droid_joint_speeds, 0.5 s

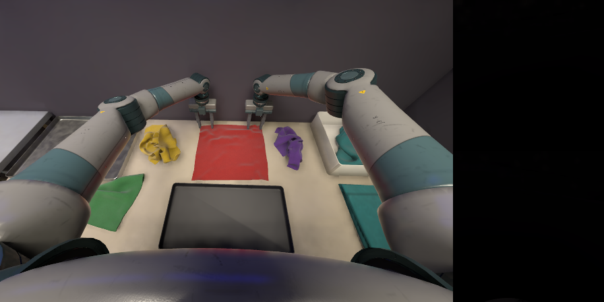R joints 84 12 -117 53 -77 63 -141, 751 -134 13, 0 0 -100, 0 -100 0, 58. L joints 71 15 -84 53 74 -79 39, 752 135 13, 0 0 -100, 0 -100 0, 57. Torso joints 766. Base. Camera 128 2 679, 56 2 -83, 3 -100 0

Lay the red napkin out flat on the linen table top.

[0.06, 0.04, 0.00, 0.10, 0.00, 0.02, 0.05, 0.54, 0.03, 0.04, 0.01, 0.10, 0.01, -0.05, 0.05, 0.55, 0.000, 0.000, 0.000, 0.000]
